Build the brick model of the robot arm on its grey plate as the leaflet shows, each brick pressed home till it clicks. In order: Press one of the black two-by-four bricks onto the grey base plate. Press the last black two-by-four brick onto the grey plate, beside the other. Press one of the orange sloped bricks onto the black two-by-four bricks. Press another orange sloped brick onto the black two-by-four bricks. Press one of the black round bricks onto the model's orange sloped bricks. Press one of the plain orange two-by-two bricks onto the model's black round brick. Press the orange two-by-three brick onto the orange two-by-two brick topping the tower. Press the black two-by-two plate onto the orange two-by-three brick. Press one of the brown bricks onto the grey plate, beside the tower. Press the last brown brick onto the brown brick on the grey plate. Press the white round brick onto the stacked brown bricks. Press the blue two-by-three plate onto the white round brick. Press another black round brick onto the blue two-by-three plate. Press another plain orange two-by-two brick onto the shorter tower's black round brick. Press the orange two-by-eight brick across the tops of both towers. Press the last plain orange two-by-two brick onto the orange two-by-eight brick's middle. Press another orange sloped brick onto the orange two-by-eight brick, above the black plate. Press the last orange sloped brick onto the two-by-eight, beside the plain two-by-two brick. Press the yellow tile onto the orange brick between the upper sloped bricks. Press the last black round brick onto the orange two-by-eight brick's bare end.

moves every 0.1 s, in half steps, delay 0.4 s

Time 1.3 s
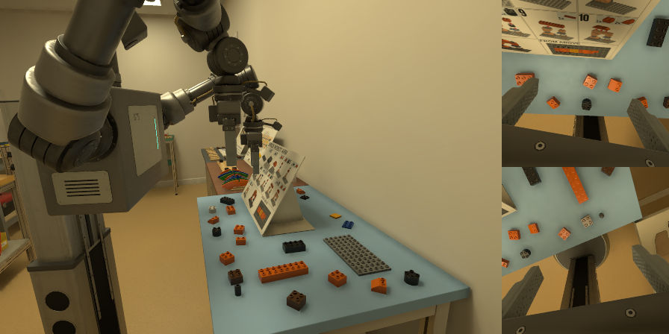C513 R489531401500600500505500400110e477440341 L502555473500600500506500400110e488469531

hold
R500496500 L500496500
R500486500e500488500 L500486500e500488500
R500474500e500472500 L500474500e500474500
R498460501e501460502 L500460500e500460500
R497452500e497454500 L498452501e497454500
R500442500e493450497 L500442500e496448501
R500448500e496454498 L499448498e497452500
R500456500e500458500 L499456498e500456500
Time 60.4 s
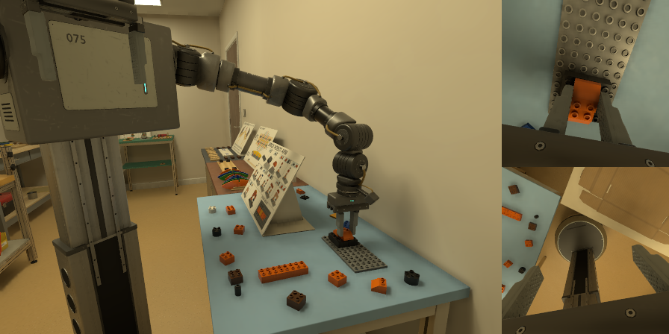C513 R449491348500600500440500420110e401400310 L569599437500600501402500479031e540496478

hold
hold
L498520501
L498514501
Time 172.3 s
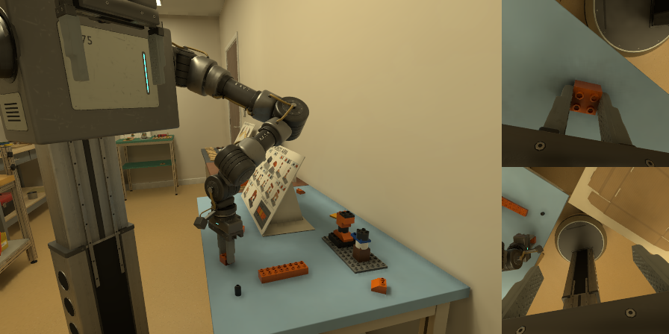C513 R455491352500600500447500415110e411400310 L479608421500600500439500579031e528512450

L596462508502508499500
L615468507500512500500
L618470504498516501500
L618472497498518501500
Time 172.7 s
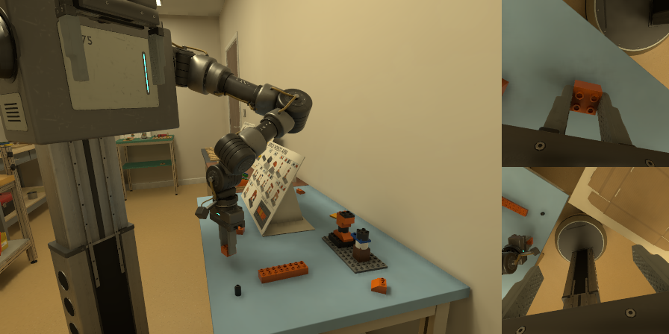C513 R455491352500600500447500415110e411400310 L482600421500600500439500579031e531505450

L615474492500520500500e515448538
L615474482500522497500
L614474473500522497500
L614472471500520500500
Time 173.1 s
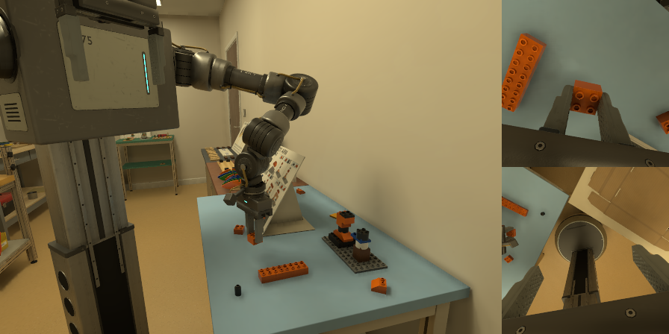C513 R455491352500600500447500415110e411400310 L503593423500600500446500584031e537493463

L615472475500520500500
L614470485499520498500
L615470492499520498500e501466484
L615468499499518498500
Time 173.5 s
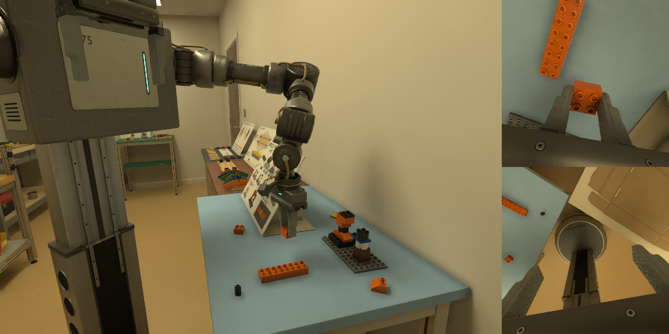C513 R455491352500600500447500415110e411400310 L526587420500600500459500591031e539484468

L612468502500514500500
L596472503502508499500
L578476503
L550486504
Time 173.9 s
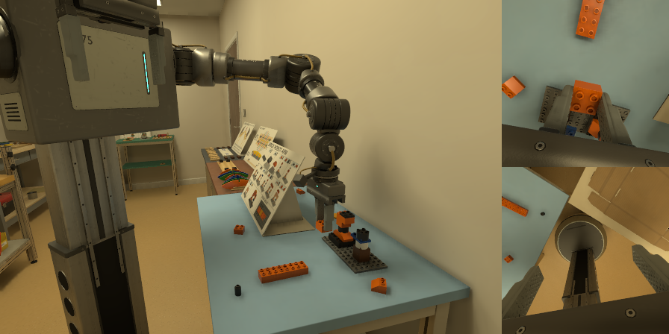C513 R455491352500600500447500415110e411400310 L546582416500600500470500595031e540478466

L532490504499500498500
L514494502
hold
hold
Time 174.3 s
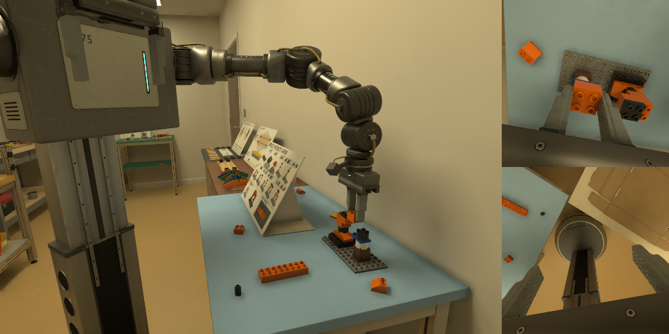C513 R455491352500600500447500415110e411400310 L567576417499600500478500598031e540475461

hold
hold
L497516500
L497530500
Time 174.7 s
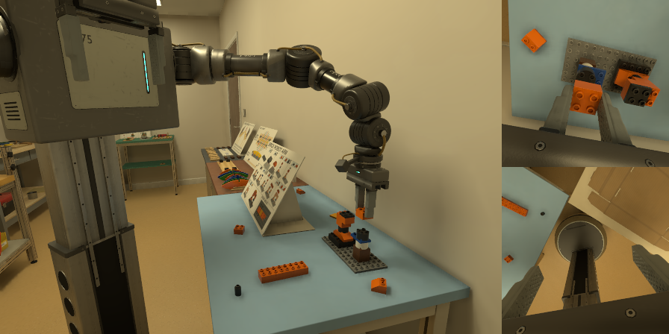C513 R455491352500600500447500415110e411400310 L573574417500600500479500598031e539475459

L497540500
L500536500500502500500
L500528500
L498520501
L500512500
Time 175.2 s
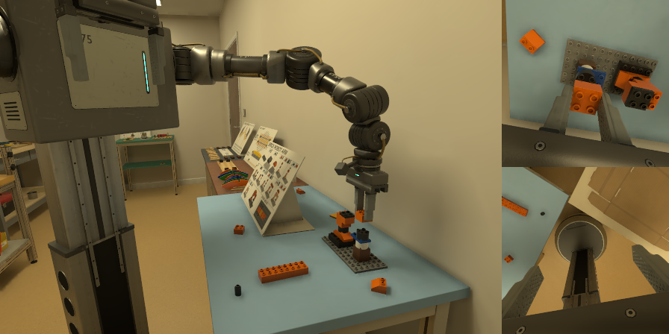C513 R455491352500600500447500415110e411400310 L573577417500600500479500598031e539477459

L498508501
L500508500
L500512500
L500516500
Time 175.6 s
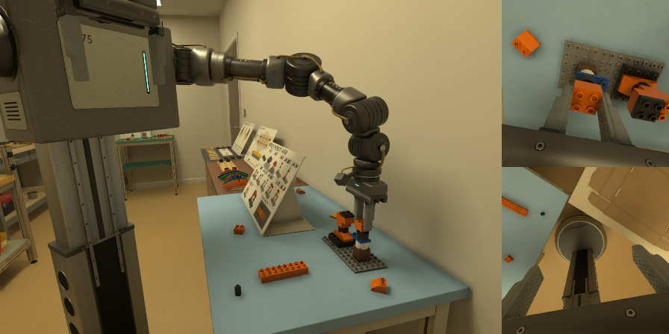C513 R455491352500600500447500415110e411400310 L573583417500600500479500598031e538481457

L500520500
hold
hold
L498510501
